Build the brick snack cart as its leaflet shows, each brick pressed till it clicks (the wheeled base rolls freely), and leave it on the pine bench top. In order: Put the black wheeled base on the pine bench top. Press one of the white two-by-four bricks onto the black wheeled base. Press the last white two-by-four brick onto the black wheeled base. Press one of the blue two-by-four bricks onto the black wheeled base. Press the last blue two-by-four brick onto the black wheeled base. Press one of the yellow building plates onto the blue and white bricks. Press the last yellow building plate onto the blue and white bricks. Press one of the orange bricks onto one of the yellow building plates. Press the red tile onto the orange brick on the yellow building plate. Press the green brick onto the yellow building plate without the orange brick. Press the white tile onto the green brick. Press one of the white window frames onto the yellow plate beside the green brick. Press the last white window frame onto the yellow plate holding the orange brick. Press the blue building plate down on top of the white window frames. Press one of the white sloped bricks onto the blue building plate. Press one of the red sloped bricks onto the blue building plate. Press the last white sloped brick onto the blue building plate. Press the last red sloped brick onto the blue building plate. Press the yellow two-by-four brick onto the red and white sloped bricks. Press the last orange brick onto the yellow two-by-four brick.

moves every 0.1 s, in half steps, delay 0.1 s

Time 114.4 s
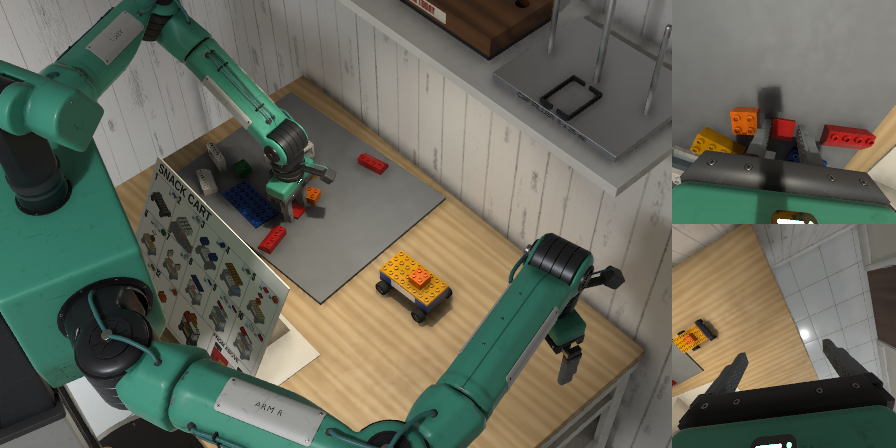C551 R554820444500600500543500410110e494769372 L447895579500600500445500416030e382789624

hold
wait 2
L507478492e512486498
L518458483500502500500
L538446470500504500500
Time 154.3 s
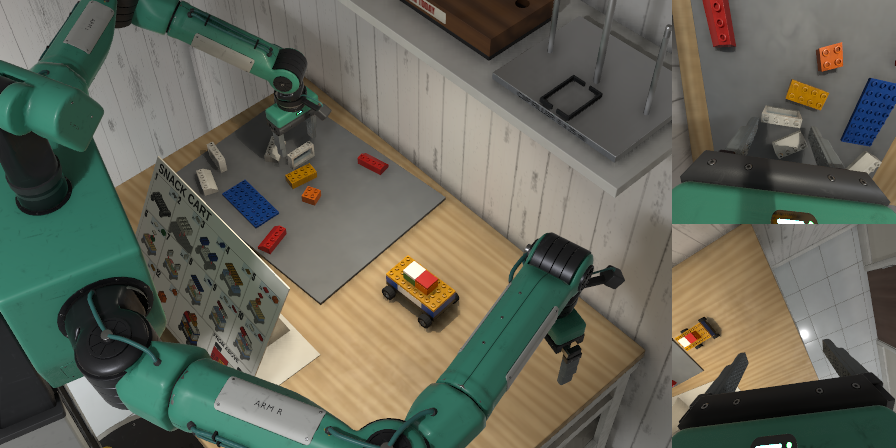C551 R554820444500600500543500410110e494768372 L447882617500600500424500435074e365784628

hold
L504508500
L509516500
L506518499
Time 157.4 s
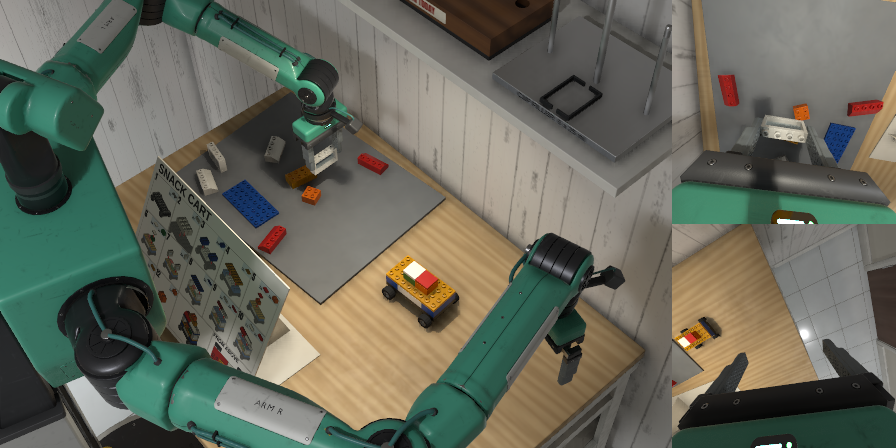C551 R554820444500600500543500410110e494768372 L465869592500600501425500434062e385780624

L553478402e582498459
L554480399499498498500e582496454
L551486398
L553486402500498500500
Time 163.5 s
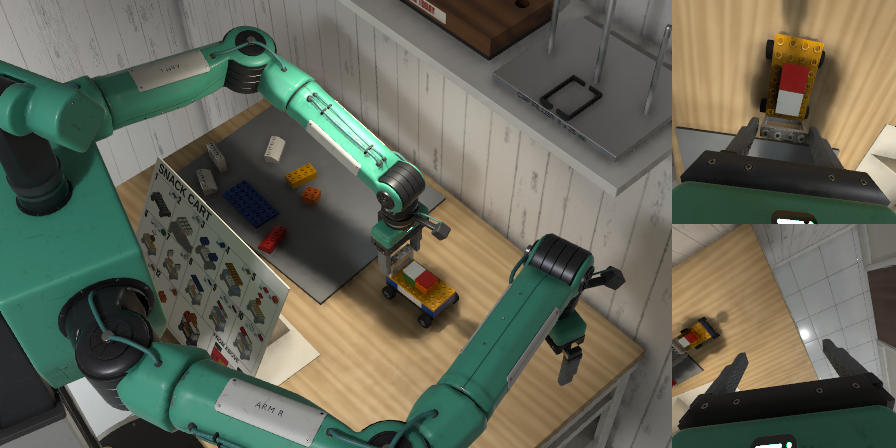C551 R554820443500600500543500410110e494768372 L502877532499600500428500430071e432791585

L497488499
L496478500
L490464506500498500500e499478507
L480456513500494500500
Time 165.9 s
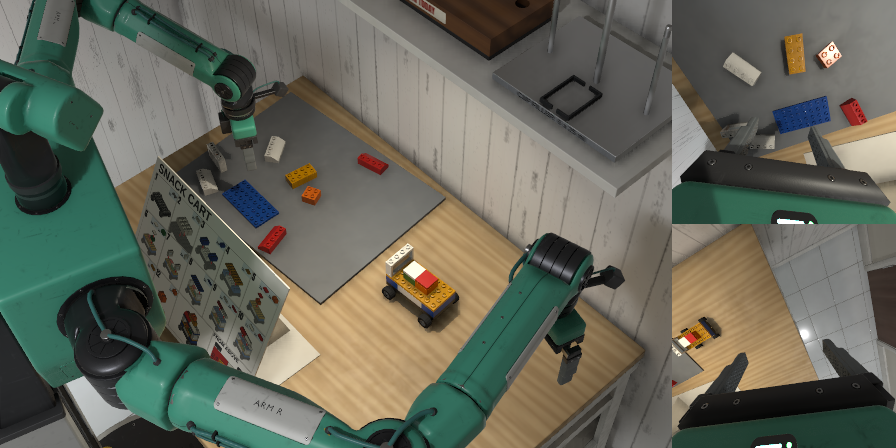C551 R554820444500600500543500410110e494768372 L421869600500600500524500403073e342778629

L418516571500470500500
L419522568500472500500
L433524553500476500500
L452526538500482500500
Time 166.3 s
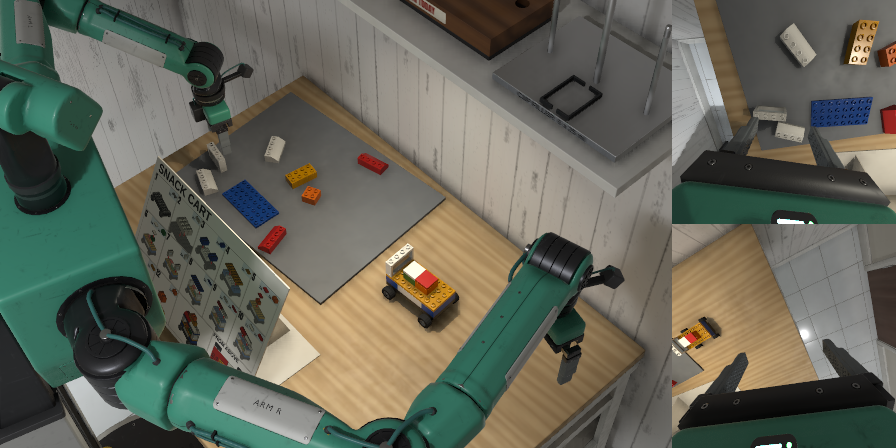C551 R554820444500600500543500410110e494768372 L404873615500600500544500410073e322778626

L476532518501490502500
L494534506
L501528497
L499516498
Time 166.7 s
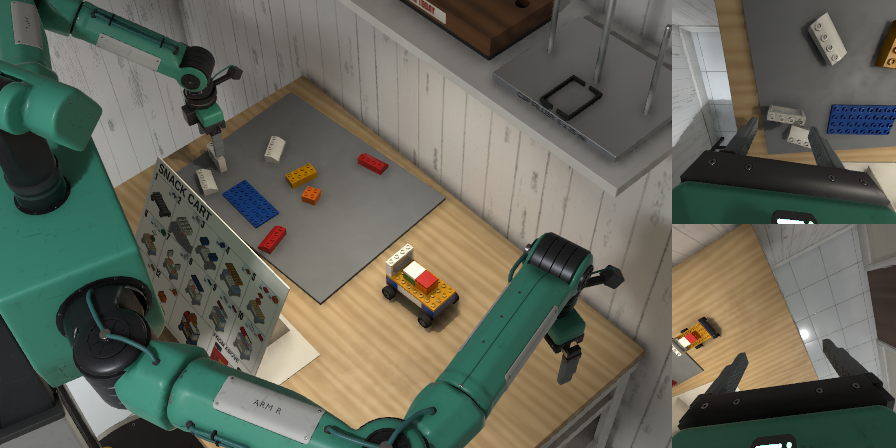C551 R554820444500600500543500410110e494768372 L400881619499600500550500413073e320779625

hold
L498500497
hold
hold
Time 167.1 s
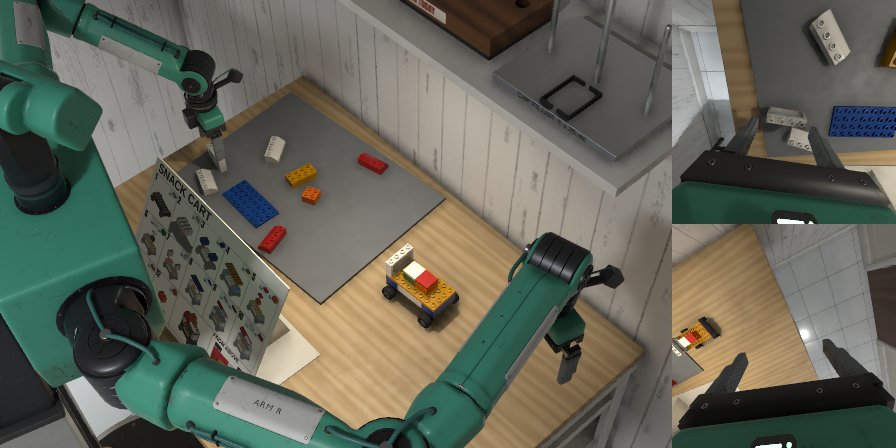C551 R554820444500600500543500410110e494768372 L400882618499600500550500413073e320779625

hold
hold
L499498498
L501498497
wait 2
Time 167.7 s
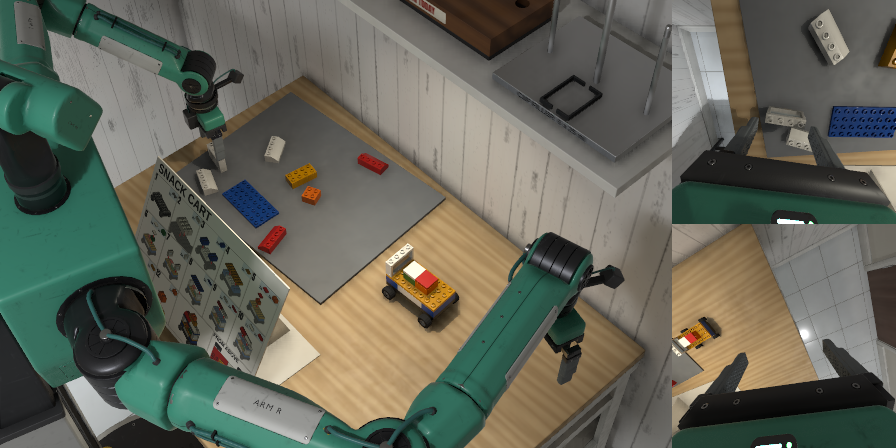C551 R554820444500600500543500410110e494768372 L400882618499600500550500413073e320779625

hold
L503508498
L505516497
L505518497
L502514499
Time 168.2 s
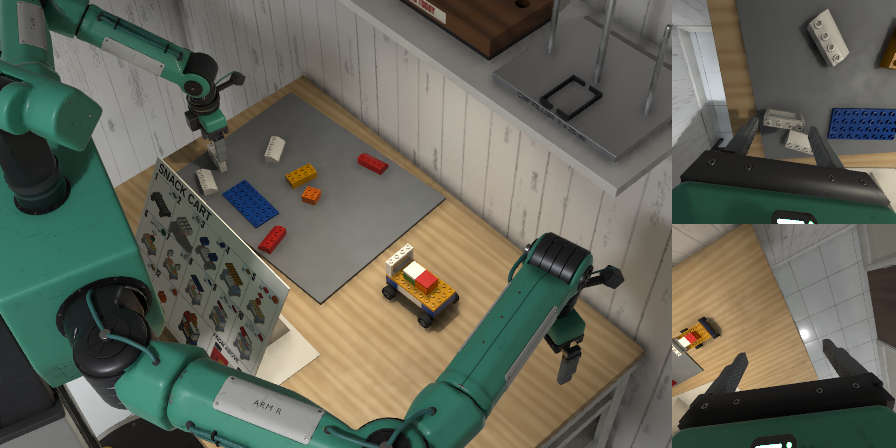C551 R554820444500600500543500410110e494768372 L401884618499600500550500413073e323780626

L498516497
L495520496
L496516497
L500508500
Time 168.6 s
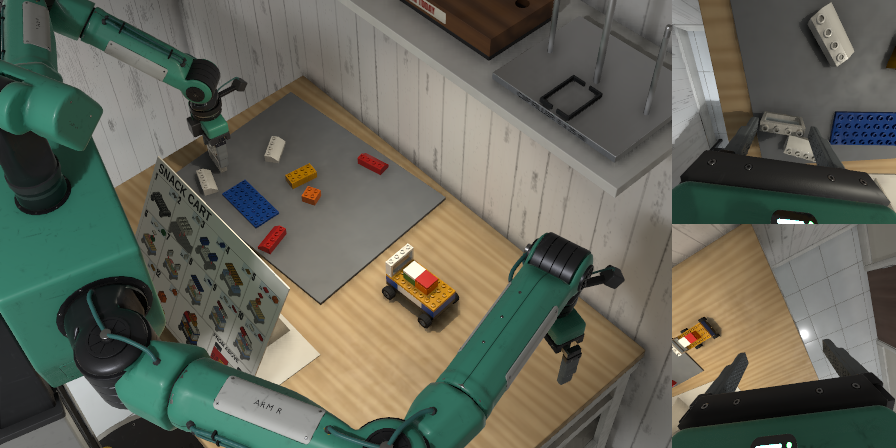C551 R554820444500600500543500410110e494768372 L401888618499600500550500413073e325781626

L500502500
hold
L497498499500500500460
L497498499500500500460
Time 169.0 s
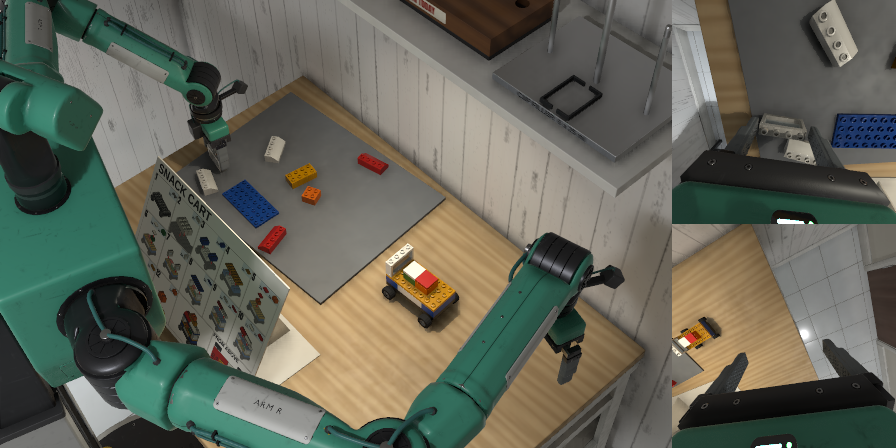C551 R554820444500600500543500410110e494768372 L401889618499600500550500413073e325781626

L499498498500500500460
L499498498500500500490
L499498498500500500490
L499498498500500500490
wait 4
L512482489502504499500e512492505
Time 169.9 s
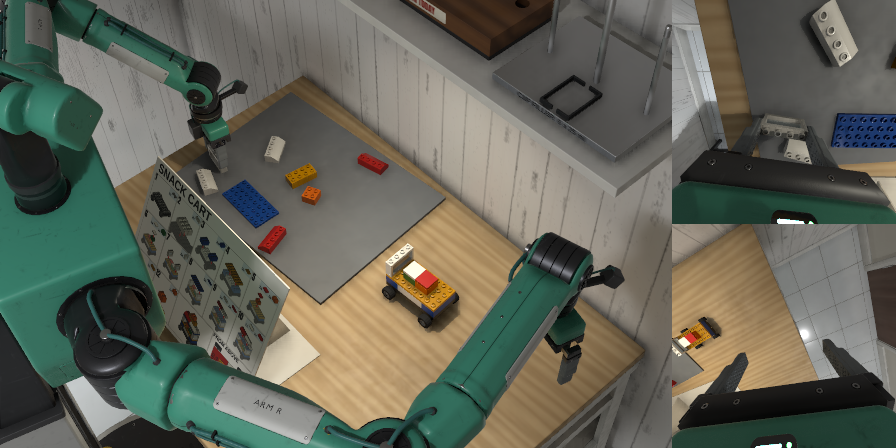C551 R554820444500600500543500410110e494768372 L401889618499600500550500413062e325781626

L526464477502508499500
L546458459500514500500
L558462443498520501500
L570464436500524500500
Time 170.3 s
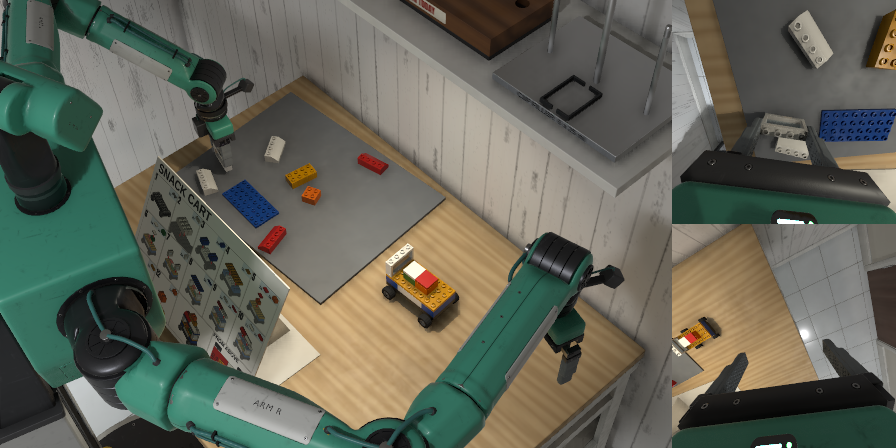C551 R554820444500600500543500410110e494768372 L407883613499600500545500411062e328780627

L578466434499524498500
L579468429499524498500
L577470425500526500500e600498504
L574472423500526500500e608494497
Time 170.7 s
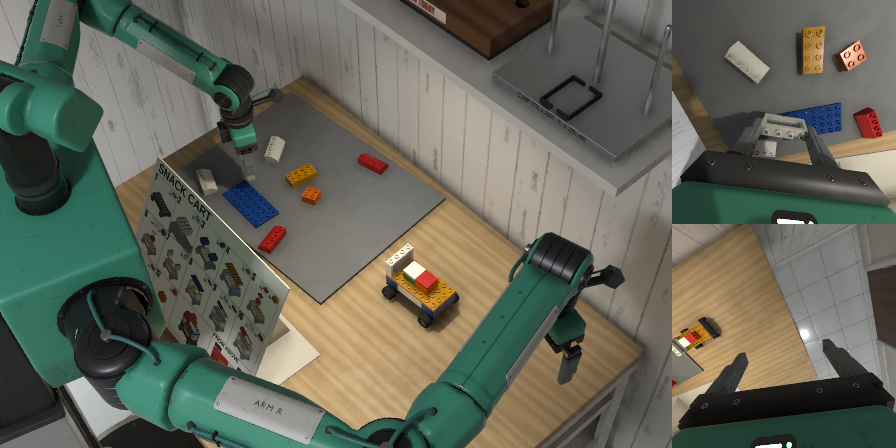C551 R554820444500600500543500410110e494768372 L425876597500600500526500403062e350780630

L573474421500526500500e610492492
L574480420500526500500
L578482422499526498500
L582482425499526498500
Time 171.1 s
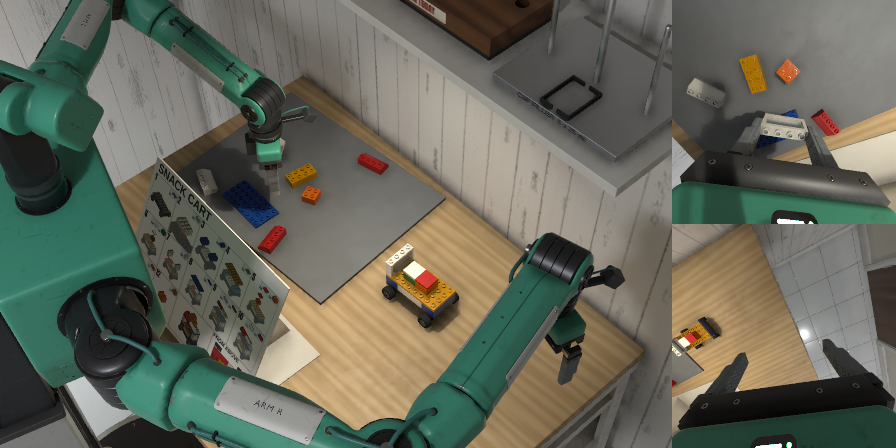C551 R554820444500600500543500410110e494768372 L439872583499600500509500400062e367779628

L581482428499526498500
L581482428500524500500e607498459
L579484429500524500500e605492453
L579482429499526498500
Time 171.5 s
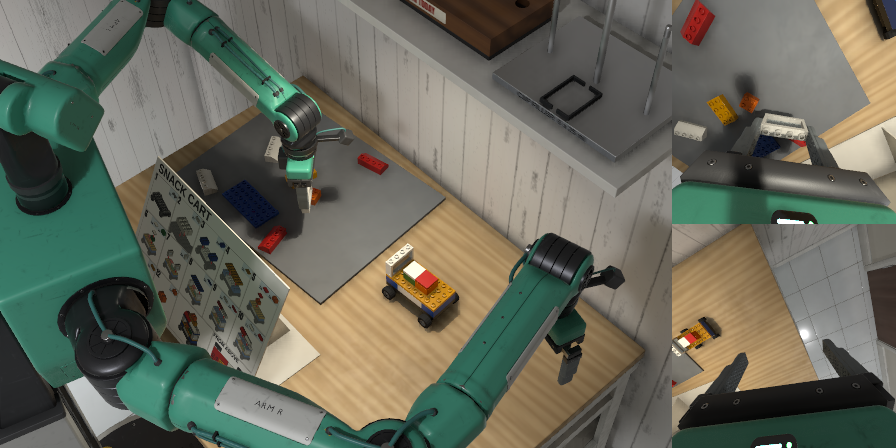C551 R554820444500600500543500410110e494768372 L457868568499600500490500400062e389780622

L578480430499526498500
L577484428499526498500
L580486426499526498500
L582486425500526500500e584504428
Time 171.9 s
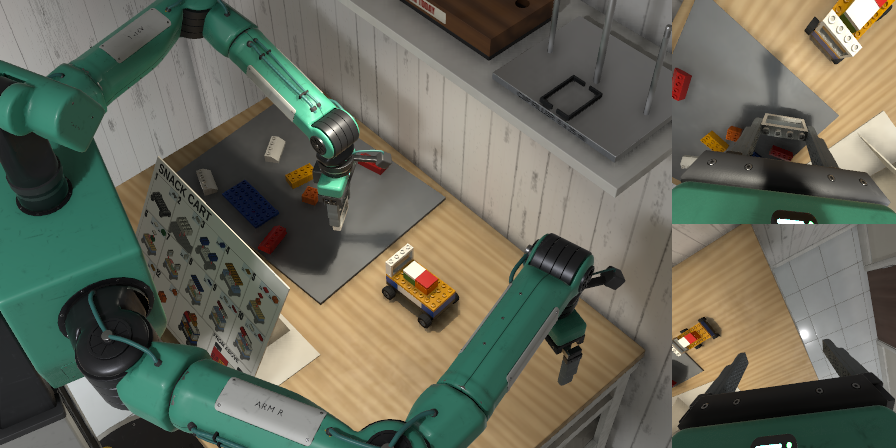C551 R554820444500600500543500410110e494768372 L475865552499600500471500404062e409780611

L583486427502526499500e579502424
L581488432501526497500e574506420
L583492431499526498500e570508416
L583494431499526498500
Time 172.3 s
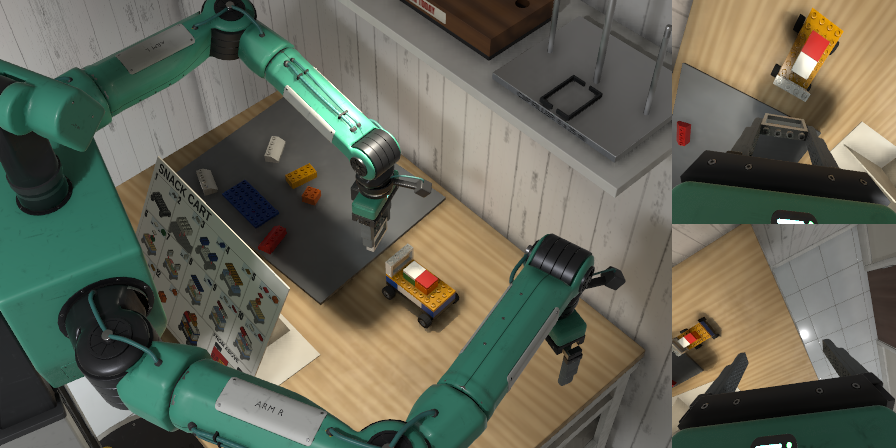C551 R554820443500600500543500410110e494768372 L493863537499600500453500412062e426780595

L580496430501526497500
L579500429501526497500
L576508431499524498500
L561518441499520498500e541524400
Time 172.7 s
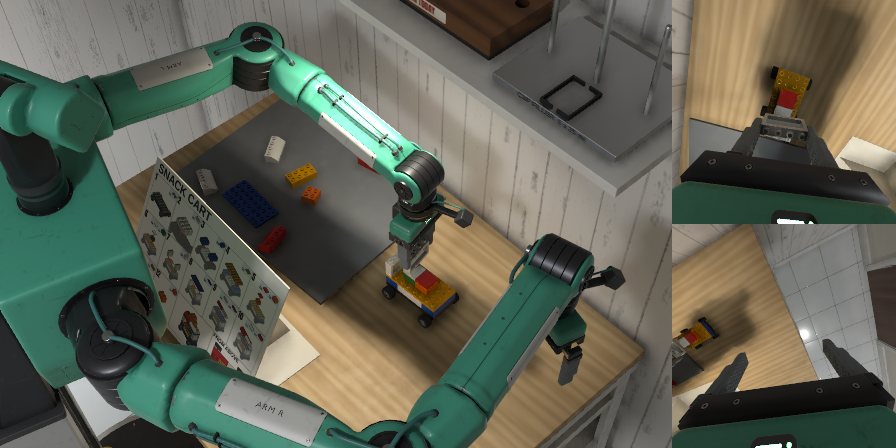C551 R554820443500600500543500410110e494768372 L511862522499600500437500422062e439783575

L544528455501516497500
L522534478
L503536498
L497530506
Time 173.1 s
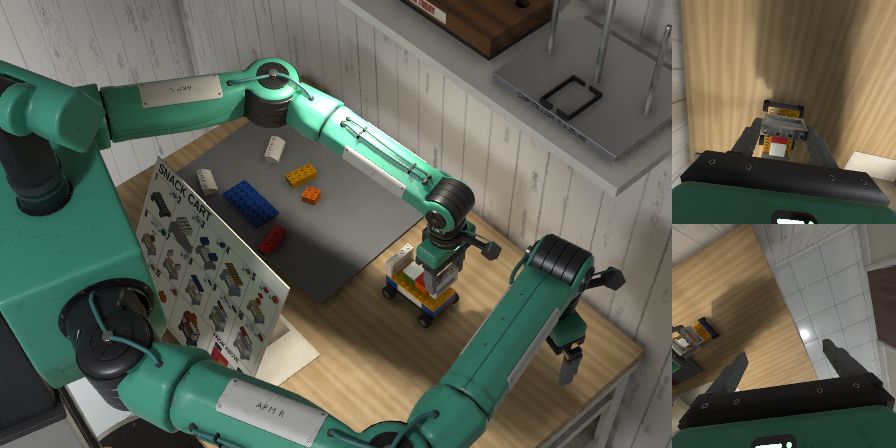C551 R554820443500600500543500410110e494768372 L522869511499600500429500430062e445790559

L496520505
L496512500
L496508500
hold
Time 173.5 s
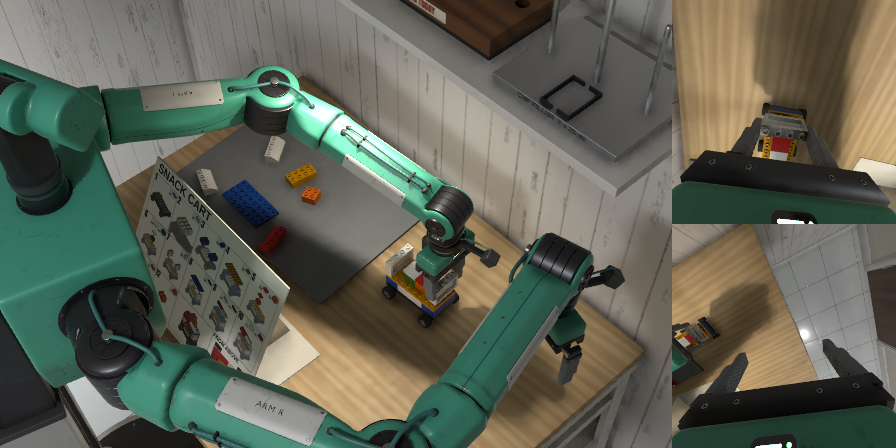C551 R554820444500600500543500410110e494768372 L522873512500600500429500430062e445792558

hold
hold
hold
hold
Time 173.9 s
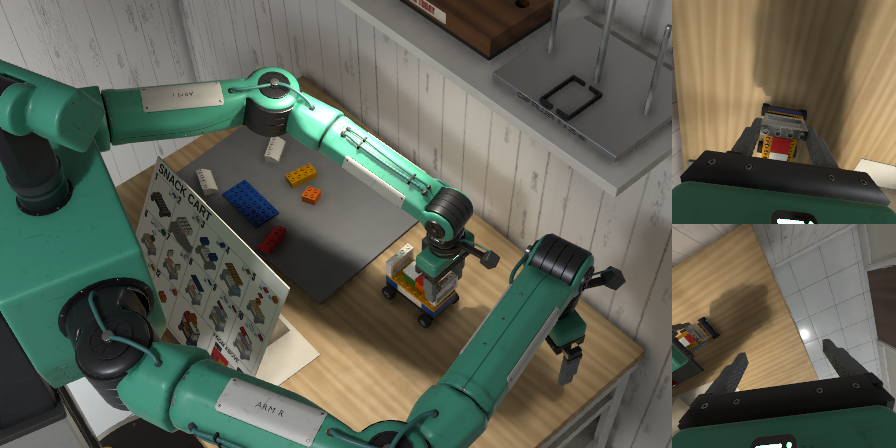C551 R554820443500600500543500410110e494768372 L522874512500600500429500430062e445792558

L497496502
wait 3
L497500502
hold
hold
L496498500
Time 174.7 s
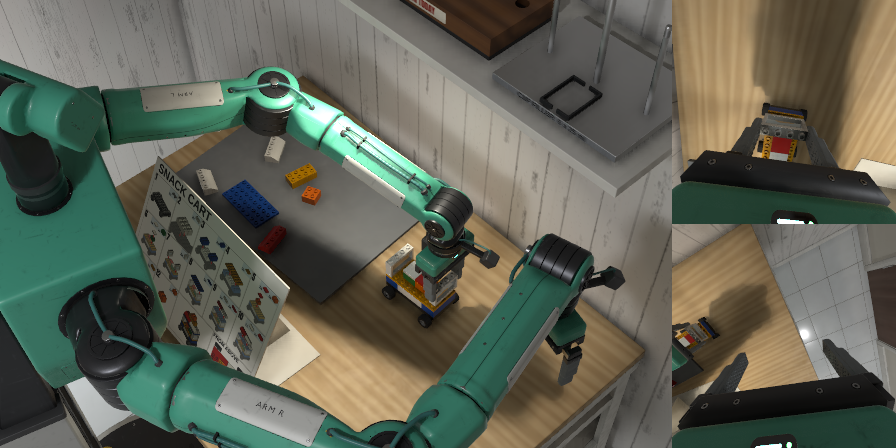C551 R554820443500600500543500410110e494768372 L522874512500600500429500430062e445792559

hold
hold
L494502501500502500500
L490504499
L490506499
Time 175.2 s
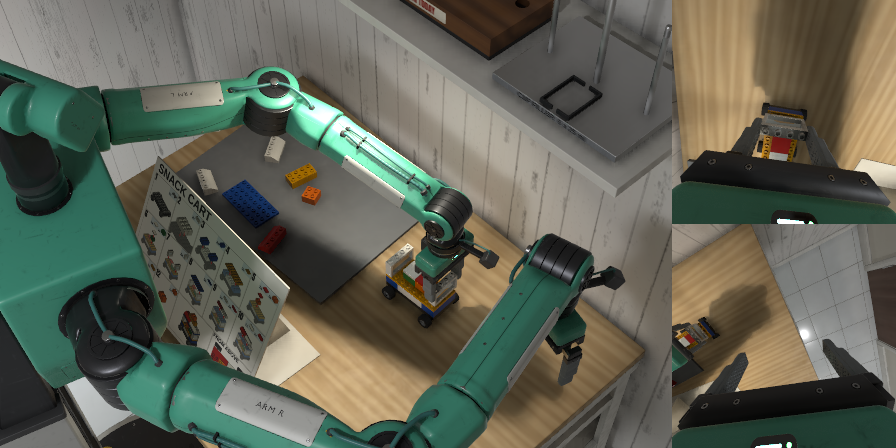C551 R554820443500600500543500410110e494768372 L521874512500600500428500430062e445792559

L493506499
hold
L496502500
hold
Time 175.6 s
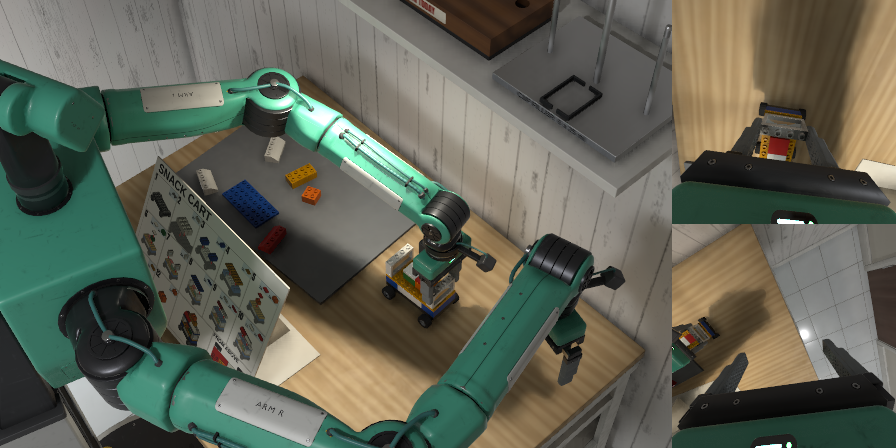C551 R554820443500600500543500410110e494768372 L520876512500600500428500431062e444793559

hold
hold
L497494502
L497490502
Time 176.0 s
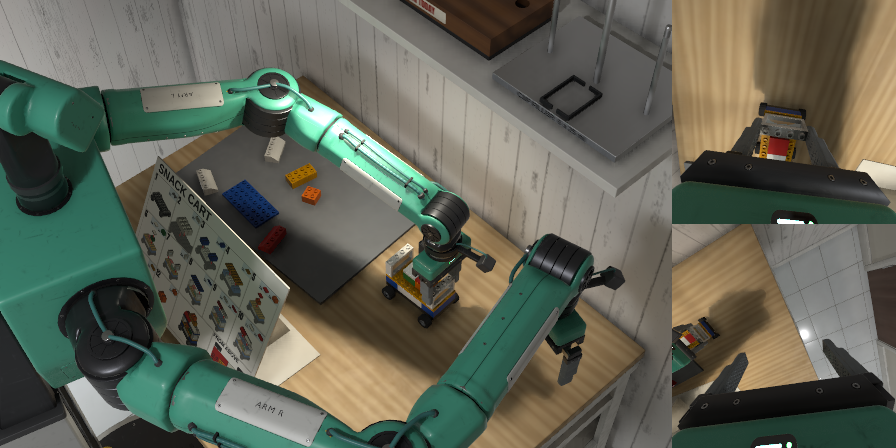C551 R554820443500600500543500410110e494768372 L520876512500600501428500431062e444793559

L499492503
L502496503
L501502502
L497506499
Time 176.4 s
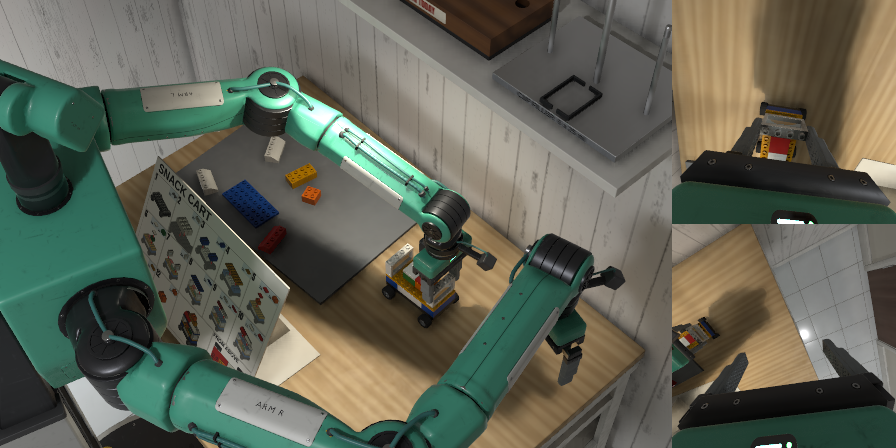C551 R554820443500600500543500410110e494768372 L521875512500600500428500431062e444793559

L496506500
hold
L496502500
hold
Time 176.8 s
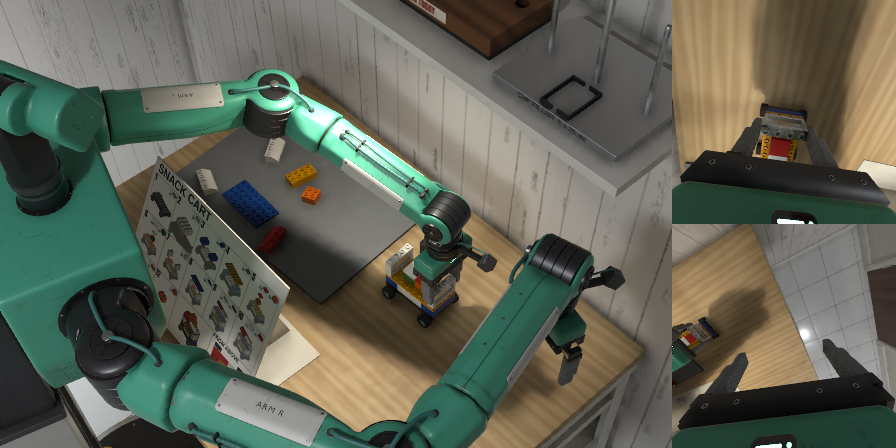C551 R554820443500600500543500410110e494768372 L521876512500600500428500431062e444794559

hold
L497506502
L497512502
L497516502
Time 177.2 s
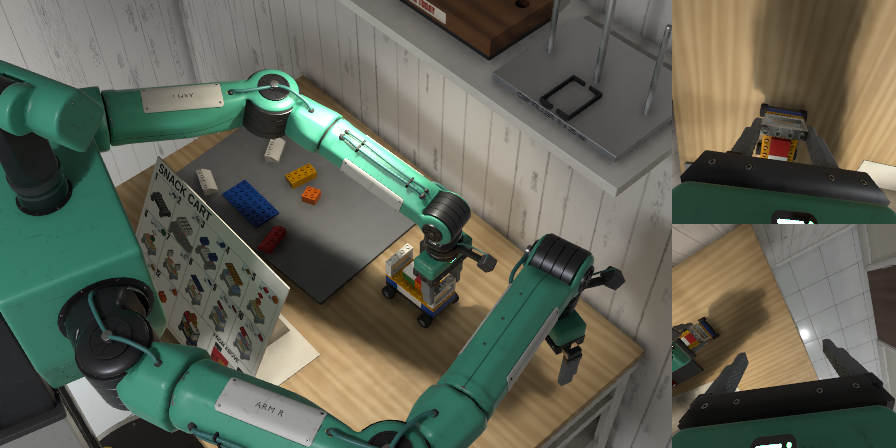C551 R554820443500600500543500410110e494768372 L521876512500600500428500431062e444794559

L497520504
hold
hold
hold
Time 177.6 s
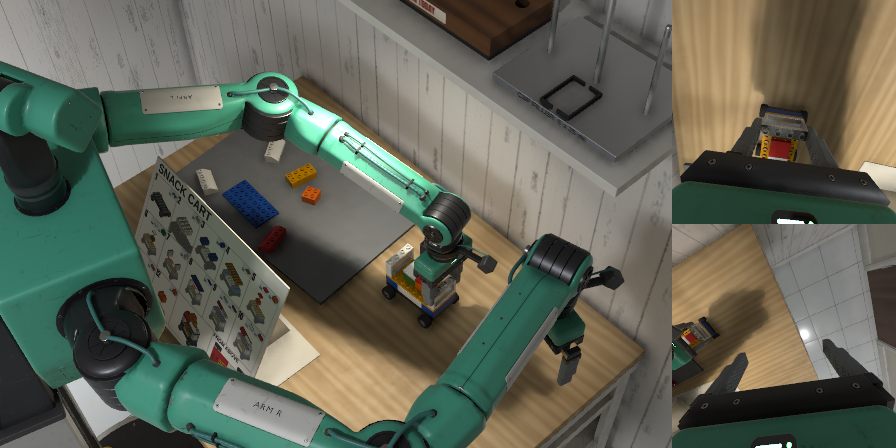C551 R553820443500600500543500410110e494768372 L521877512500600500428500431062e444795558

L497508504
L497500504500500500514
L497498502500500500509e503496496
hold
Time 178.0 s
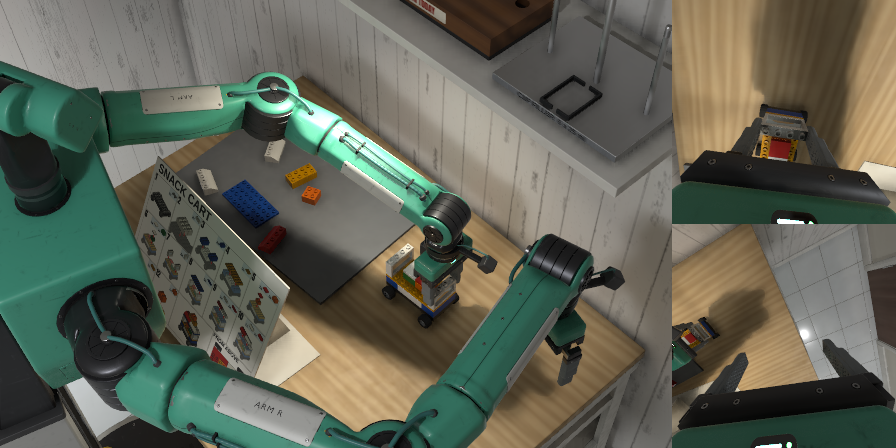C551 R554820443500600500543500410110e494768372 L521877512500600500428500431074e444794558

hold
hold
L497496502
hold
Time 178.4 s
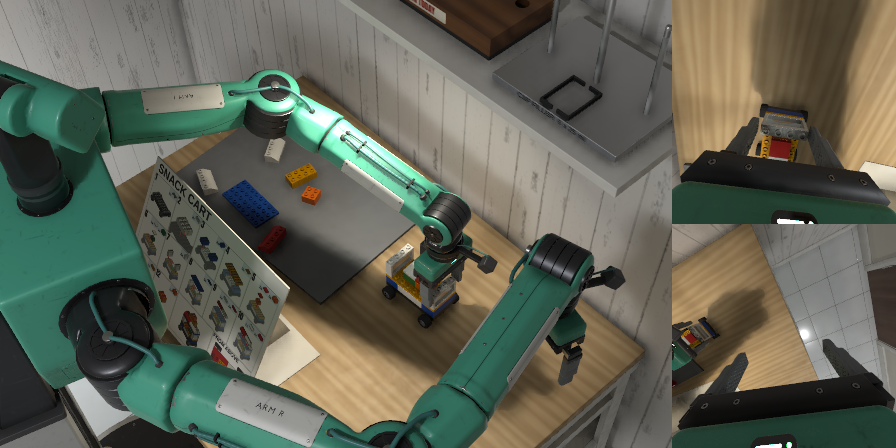C551 R554820443500600500543500410110e494768372 L521877512500600501428500431071e445794559

hold
hold
L496488500
L496478500
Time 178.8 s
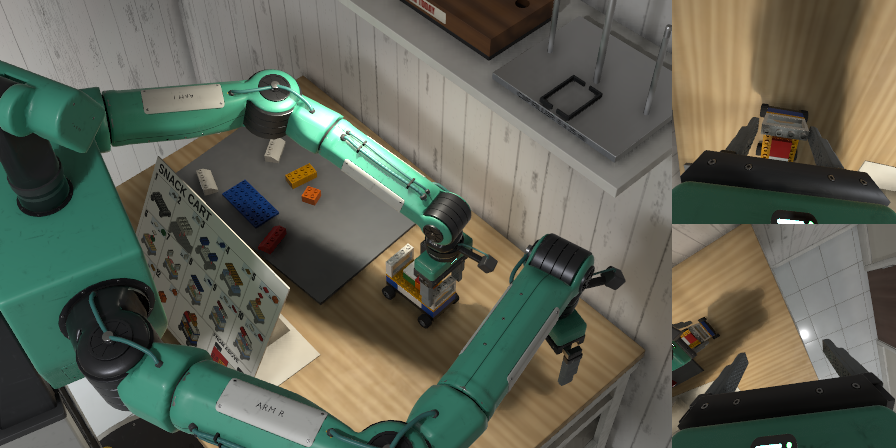C551 R554820443500600500543500410110e494768372 L521877512500600500428500431071e445793559

L491462505
L480454513
L456458531
L430470550500502500491e472470582
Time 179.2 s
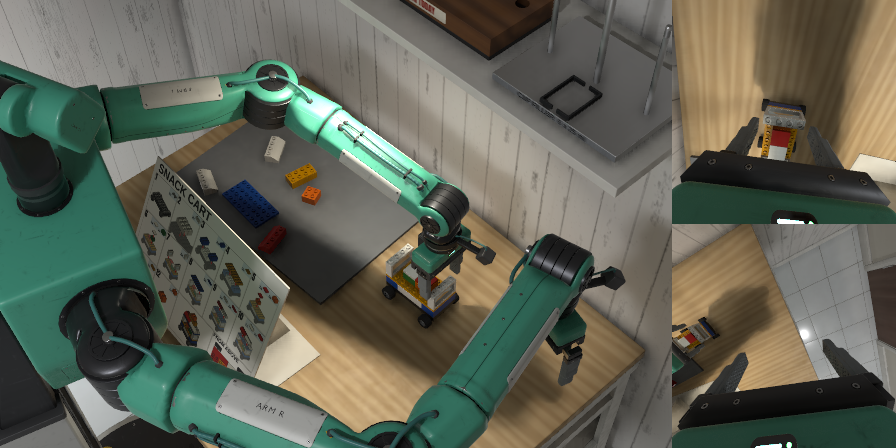C551 R554820443500600500543500410110e494768372 L518869514500600501428500431071e442788567

L417482564e460472593
L411488570498502501500e450480596
L409496567499502503500e445486590
L406496566501502502500
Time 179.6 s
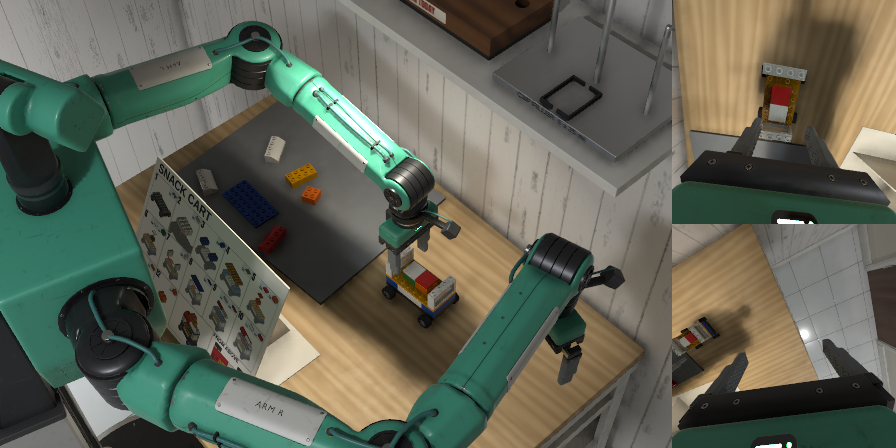C551 R554820444500600500543500410110e494768372 L503866525500600500427501431062e435783583

L405500564501504502500
L407504568
L412508567e431492570
L415510565500502500500
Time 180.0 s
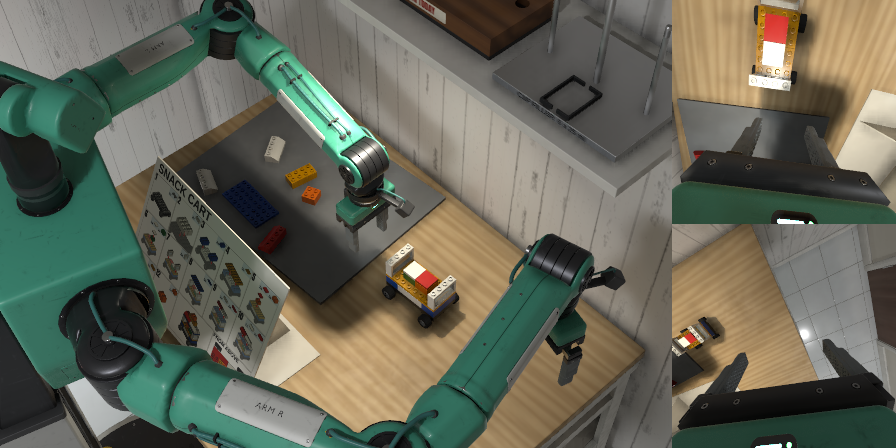C551 R554820443500600500543500410110e494768372 L484866539500600501426501433062e421781601

L414512568
L414512573499502503500
L411510574499502503500e415496554
L410506573500504500500e409492550
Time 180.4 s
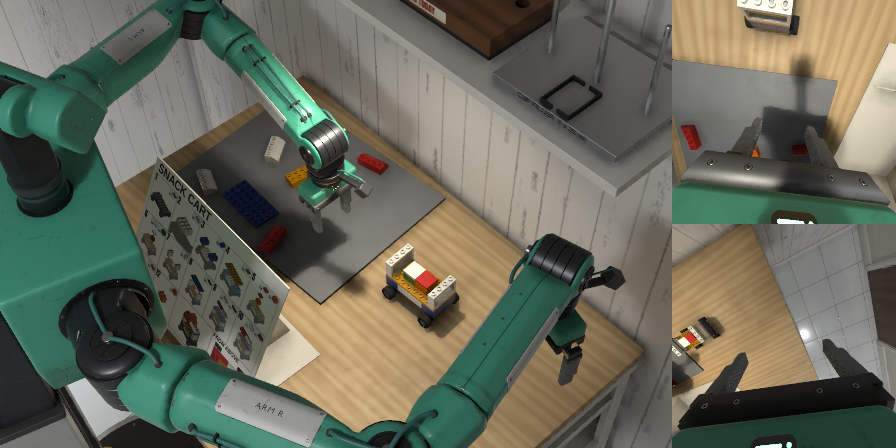C551 R554820443500600500543500410110e494769372 L466868553500600500425500434062e404780614

L410506568e404496546
L409510567e400500542
L409512567501502502500e400500535
L410514568e397496529
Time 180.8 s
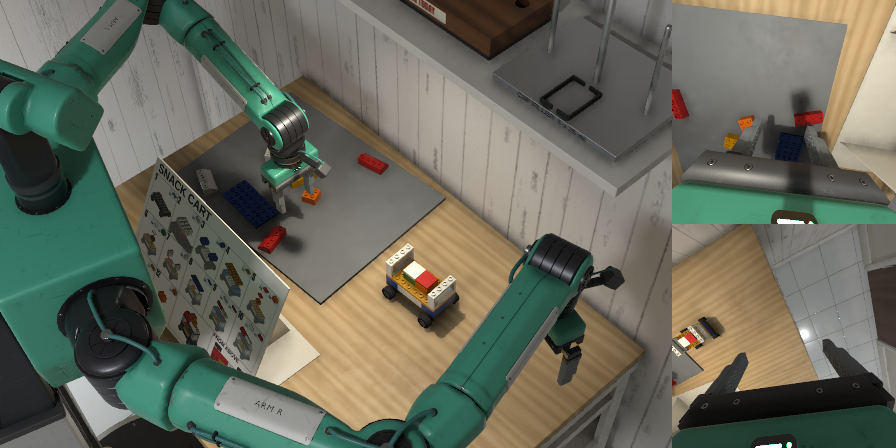C551 R554820444500600500543500410110e494768372 L445870570500600500424500435062e377779626

L409520567500502500500
L412522565500502500500
L426528552
L446532539501502502500
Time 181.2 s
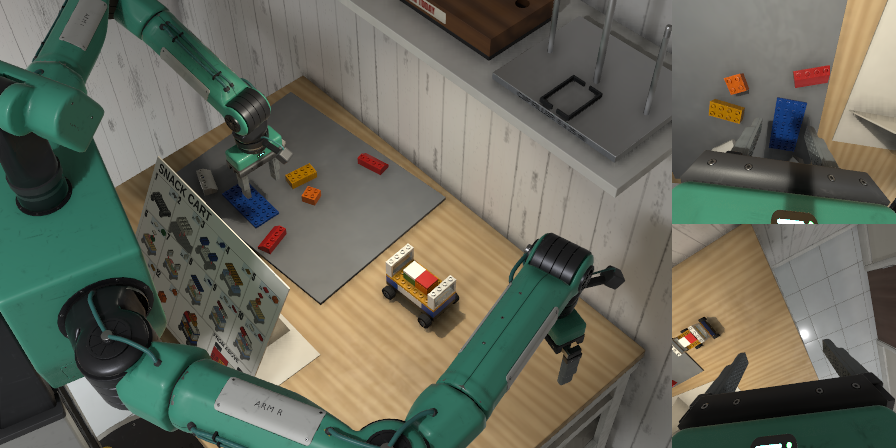C551 R554820444500600500543500410110e494768372 L426875583500600500423500437062e355779630

L474536519
L494536506
R499500498 L502528499500500500500
L501514497
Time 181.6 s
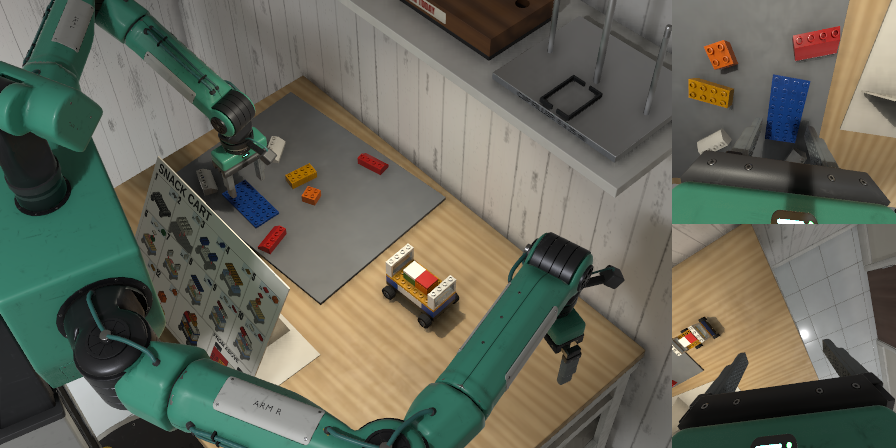C551 R554820444500600500543500410110e494768372 L422883587500600501422500437062e353782630

hold
L497500499
hold
hold
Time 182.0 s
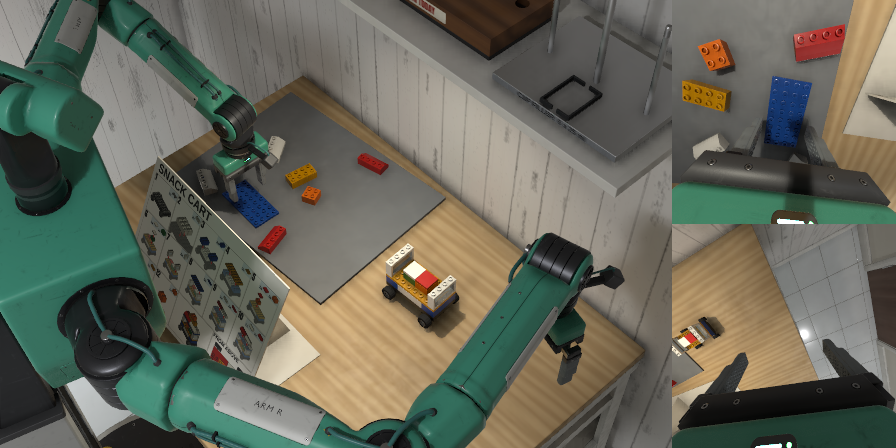C551 R554820444500600500543500410110e494768372 L421884587500600500422500437062e353782630

hold
hold
L499500498
L501500497e512494500
hold
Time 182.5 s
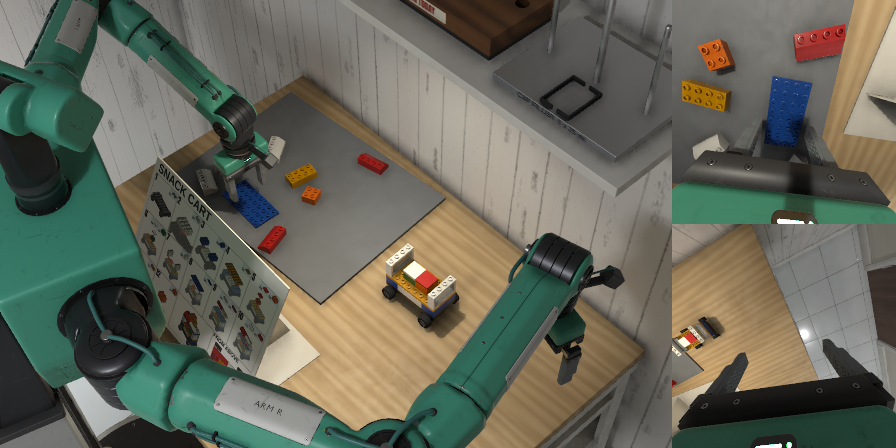C551 R554820444500600500543500410110e494768372 L422884587500600500422500437062e354782630

hold
hold
L497498499
L496510497
L495534496
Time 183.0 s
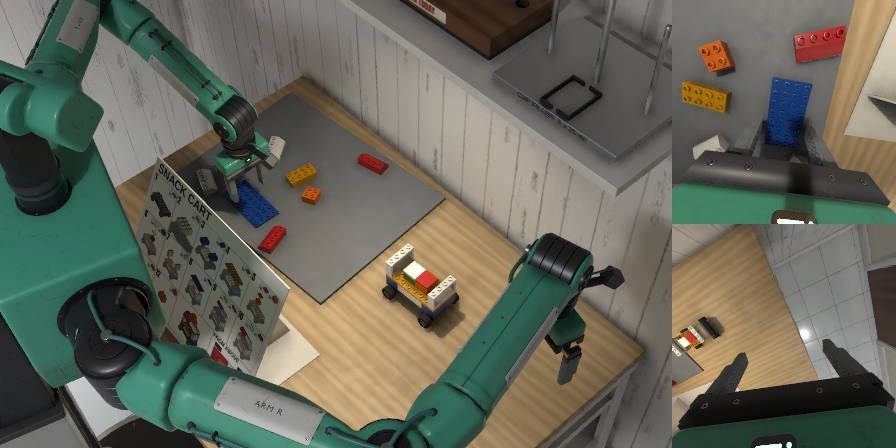C551 R554820444500600500543500410110e494768372 L422884587500600500422500437062e355782629

L495544498
L496538500
L497524499
L498512497
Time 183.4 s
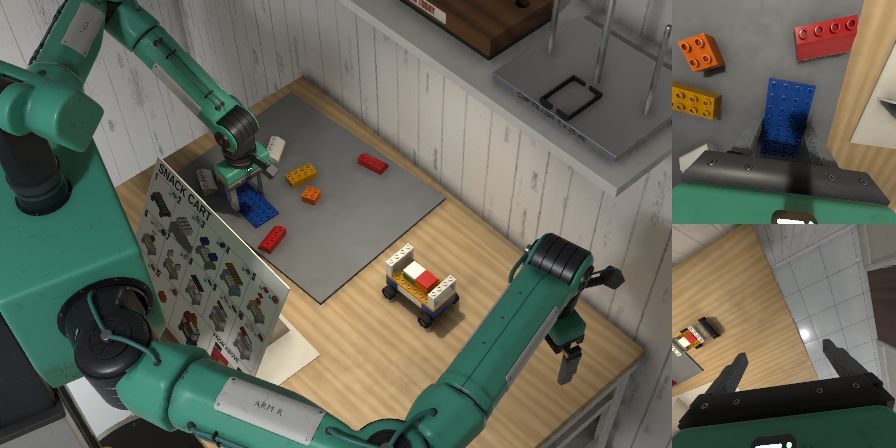C551 R554820444500600500543500410110e494768372 L421892587499600501422500437062e357785629

L499504498
hold
hold
L497502499500500500460
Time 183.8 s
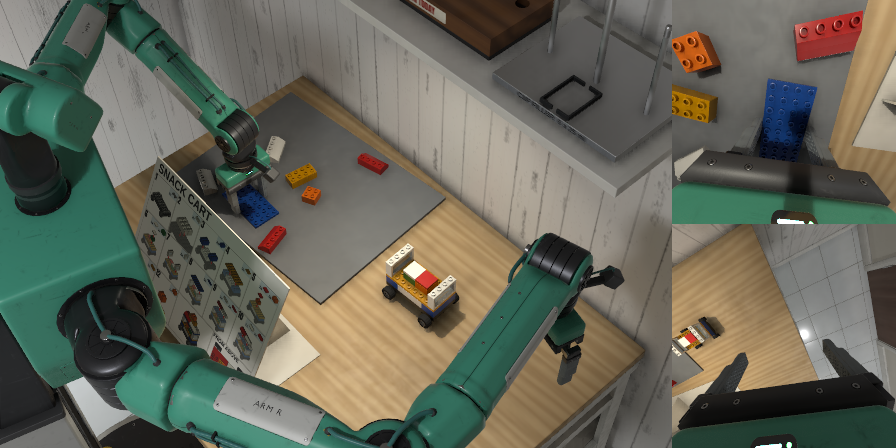C551 R554820444500600500543500410110e494768372 L421893586499600500422500437062e358786629

L497502499500500500460
L497504499500500500460
L497504499500500500490
L497504499500500500490
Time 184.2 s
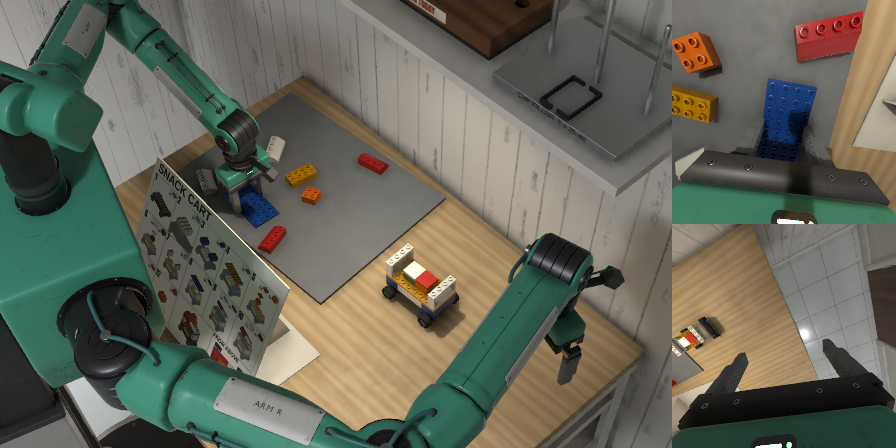C551 R554820444500600500543500410110e494768372 L421893586500600501422500437056e358786629

L497504499500500500490
hold
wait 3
L504482491
L517460481
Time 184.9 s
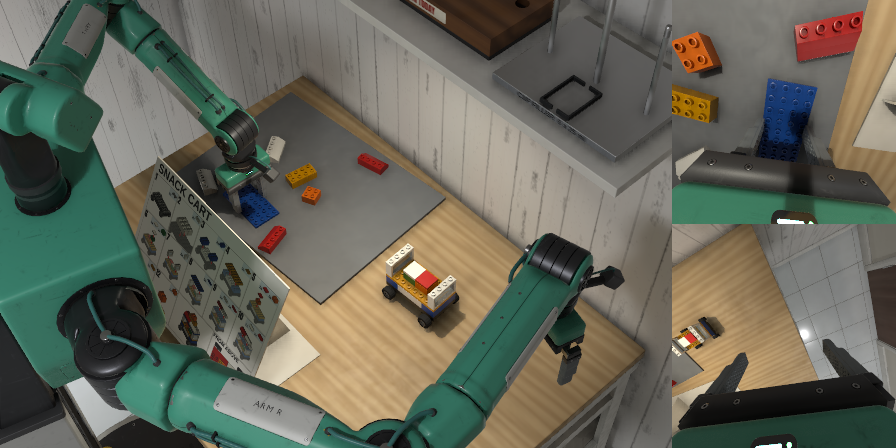C551 R554820444500600500543500410110e494768372 L422892586500600501422500437056e358786629

L540446469500498500500
L560442455e567480493
L575444445500498500500
L582448438500498500500
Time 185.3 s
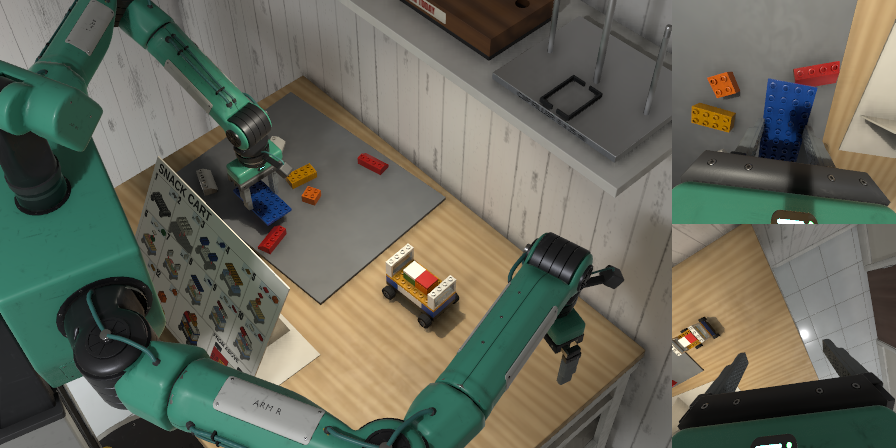C551 R554820444500600500543500410110e494768372 L432882579500600501423500437056e365783628

L581454437
L583456436500498500500
L586462436500496500500e599488464
L590466436e599490456
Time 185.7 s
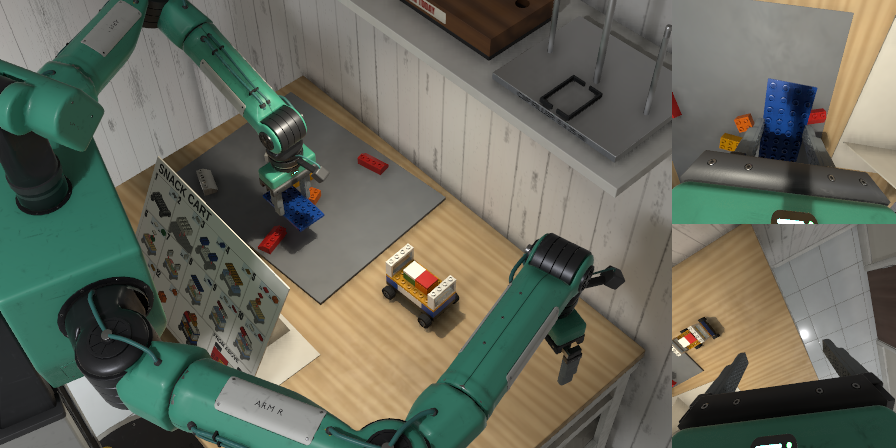C551 R554820444500600500543500410110e494768372 L450873566499600501424500435056e384781624

L590468436499498498500e594496450
L585468435e589496446
L584470433499498498500e585494444
L584472433499496498500
